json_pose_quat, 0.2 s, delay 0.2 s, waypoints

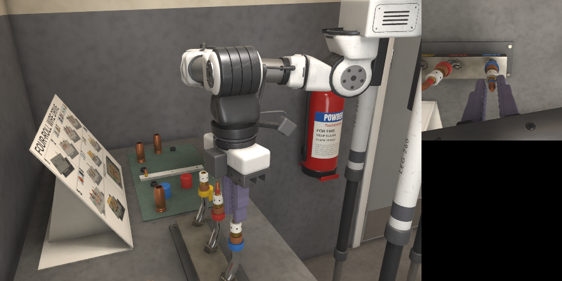R 526 405 181, 0 0 -100, -55 83 0, 16. Base. Camera 534 868 494, 5 -92 -38, -100 -5 -3
{"arm": {"position": [0.526, 0.405, 0.181], "rotation": [0.001, 0.289, -0.957, -0.002], "gripper": 0.016}, "base": [0.000, 0.000, 0.000]}

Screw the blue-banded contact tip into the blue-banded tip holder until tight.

{"arm": {"position": [0.525, 0.406, 0.180], "rotation": [0.001, 0.669, -0.743, -0.002]}, "base": [0.000, 0.000, 0.001]}
